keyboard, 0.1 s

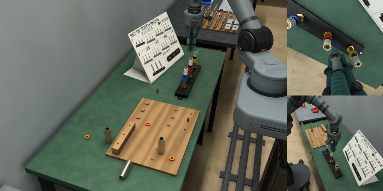R 251 692 1417, 0 100 -1, -82 1 57, 9. Base. Camera 892, 0 58 82, 100 0 0

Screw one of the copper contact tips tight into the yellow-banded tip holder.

> d12 f2 w23 q4 x9
